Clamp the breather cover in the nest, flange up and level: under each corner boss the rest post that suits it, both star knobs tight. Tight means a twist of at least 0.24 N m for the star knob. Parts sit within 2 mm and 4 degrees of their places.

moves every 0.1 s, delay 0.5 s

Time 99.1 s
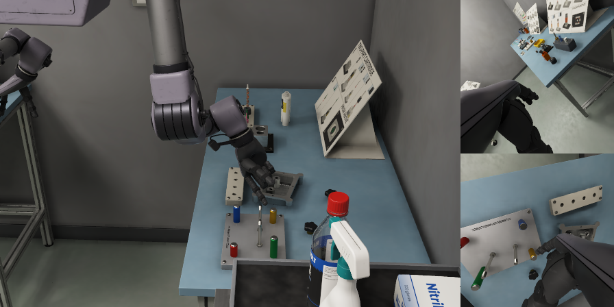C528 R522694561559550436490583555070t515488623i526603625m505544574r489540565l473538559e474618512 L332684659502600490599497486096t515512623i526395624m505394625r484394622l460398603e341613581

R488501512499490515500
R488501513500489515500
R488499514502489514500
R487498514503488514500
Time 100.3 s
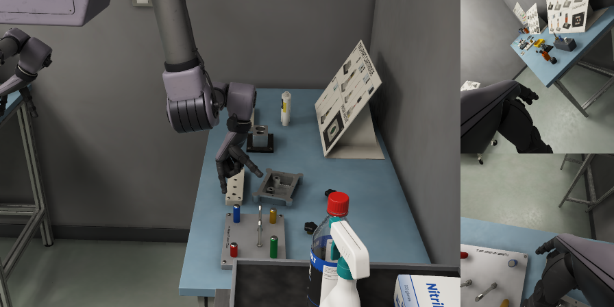C528 R504696580540584463418551526070t515488623i526603625m505544574r489540565l473538559e480619523 L332684659502600490599497486096t515512623i526395624m505394625r484394622l460398603e341613581

R486491515507488512500
R486491514507488512500
R486492514507489513500
R487492515507489512500
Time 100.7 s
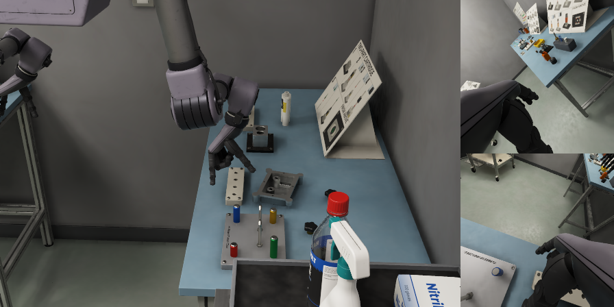C528 R498695586530592474407534513070t515488623i526603625m505544574r489540565l473538559e482619527 L332684659502600490599497486096t515512623i526395624m505394625r484394622l460398603e341613581

R488500513507489511500
R489516511506490510500
R492525508504493507500
R496523504
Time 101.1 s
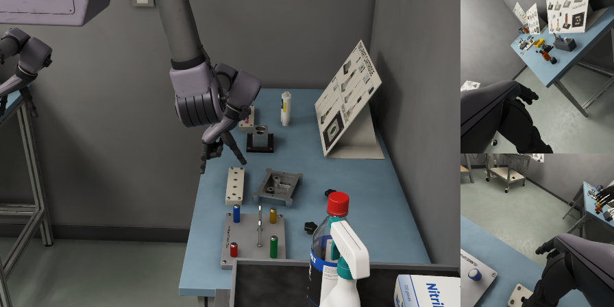C528 R490691594513599490401513496070t515488623i526603625m505544574r489540565l473538559e484619530 L332684659502600490599497486096t515512623i526395624m505394625r484394622l460398603e341613581

R499516501
R500508500500500500500
hold
hold
